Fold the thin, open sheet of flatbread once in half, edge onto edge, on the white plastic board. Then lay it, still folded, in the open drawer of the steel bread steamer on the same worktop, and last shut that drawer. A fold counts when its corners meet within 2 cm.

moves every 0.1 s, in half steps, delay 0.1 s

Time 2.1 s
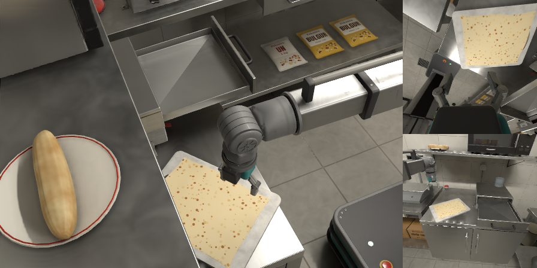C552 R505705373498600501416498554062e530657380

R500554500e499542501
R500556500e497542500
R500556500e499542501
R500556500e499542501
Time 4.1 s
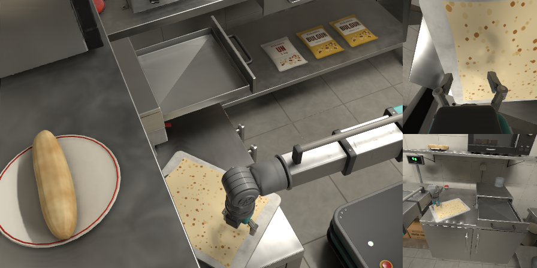C552 R505755374498600501416498554062e530707380

R500502500
hold
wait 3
R500502500
R500504500
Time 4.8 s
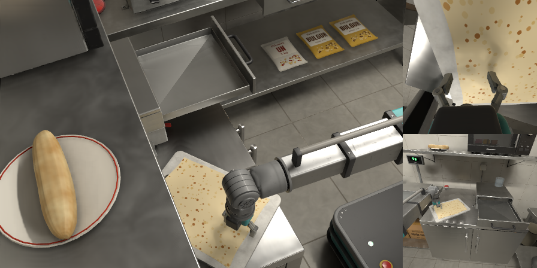C552 R505757374498600501416498554062e530709380

R500504500
R500506500
R500506500
R500508500
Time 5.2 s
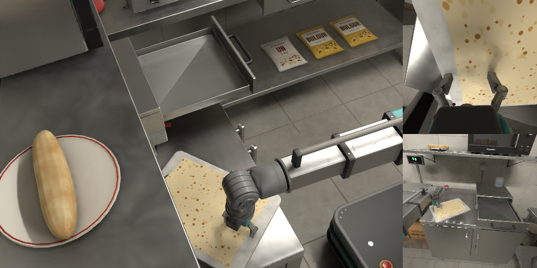C552 R505758374498600501416498554062e530710380

R501508501
R501508501
R500508500
R500500500
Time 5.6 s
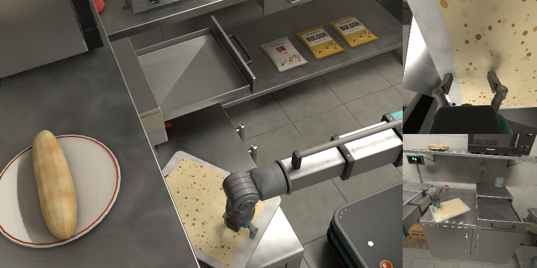C552 R505760374498600501416498554062e530711380

hold
hold
hold
hold
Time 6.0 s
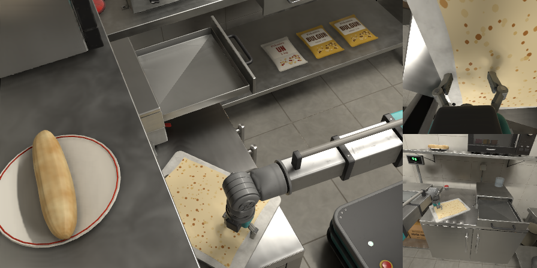C552 R505760374498600501416498554062e530712380

R500500500499500501494
R500498500487500507500
R501496501478500514487
R501496501478500514500
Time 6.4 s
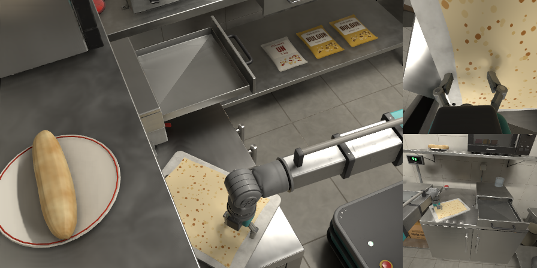C552 R505760374494600495416498554059e531711382

R503496500480500512485
R500498500486498509500
R500498500490498507490
R500500500490500504490
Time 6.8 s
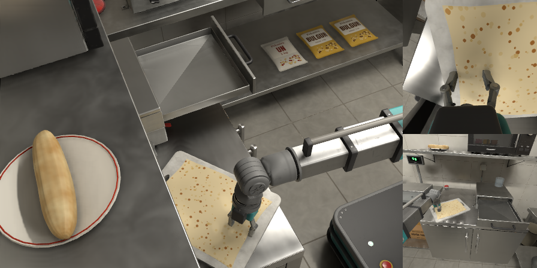C552 R506759374486597482416498554045e537711388

R500500500492500503490
R501500499496500501490
R501500496496500501490
R500500497496500501490
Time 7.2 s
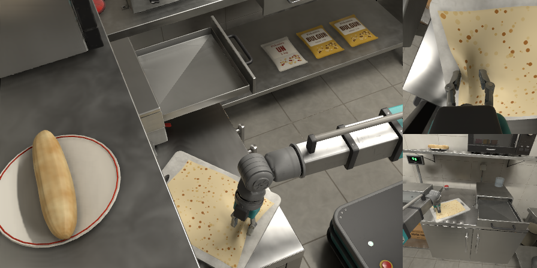C552 R506758374482596478416497554034e539712391

R499500499497498500490
R500500497499498499490
R501500496497500497490
R503502494497500497491
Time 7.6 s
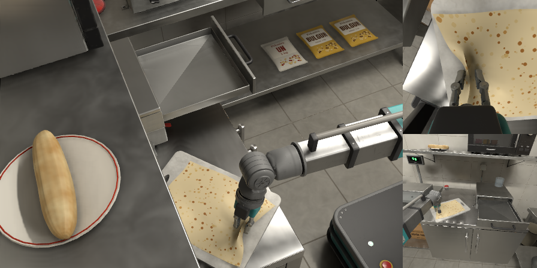C552 R506758374481595476416497554017e540711392

R503502494499500499493
R503502494499500499495
hold
hold
